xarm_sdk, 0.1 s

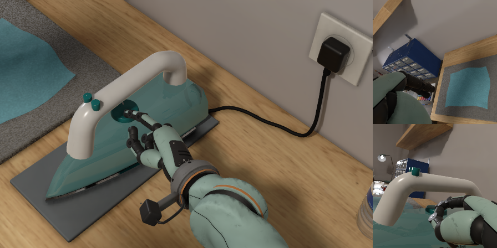R 589 -217 66, 34 65 -68, 91 -3 42, 0, tips 28 66 79, 24 95 101, 4 33 54. L 540 55 353, 0 0 -100, -100 0 0, 81, tips 13 10 103, 18 -89 104, 3 -90 105. Camera 124 -258 692, 64 -5 -77, -2 -100 5
right.set_servo_cartesian([589.4, -216.8, 66.0, 148.2, -37.2, 108.6])
right.set_gripper_position(0)
right.move_thumb(27.9, 66.0, 79.4)
right.move_index(23.6, 94.9, 101.0)
right.move_middle(4.5, 33.2, 53.9)
left.set_servo_cartesian([539.5, 54.8, 353.4, 179.9, 0.1, -90.0])
left.set_gripper_position(850)
left.move_thumb(12.7, 10.3, 103.3)
left.move_index(17.8, -89.0, 104.3)
left.move_middle(3.4, -89.5, 105.3)

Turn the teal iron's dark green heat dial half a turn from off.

right.set_servo_cartesian([590.0, -208.8, 65.1, 148.5, -37.2, 108.5])
right.move_thumb(27.8, 66.2, 79.6)
right.move_index(22.6, 87.9, 103.0)
right.move_middle(4.4, 33.3, 53.8)
left.set_servo_cartesian([539.8, 55.2, 353.3, 180.0, 0.0, -90.0])
